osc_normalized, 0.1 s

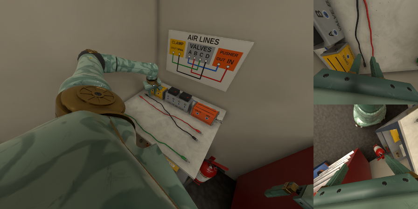R 389 -134 185, 0 0 -100, 0 100 0, 110. L 370 595 105, 9 16 -98, -99 15 -7, 27. Base. Head 59 45. Camera 86 70 587, 37 61 -70, 85 -52 0

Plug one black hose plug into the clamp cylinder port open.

[0.000, 0.000, 0.000, 0.000, 0.000, 0.000, -1.00, -0.026, 0.154, -0.030, -0.019, 0.000, 0.168, 0.56, 0.000, 0.000, 0.000, 0.000, 0.000]
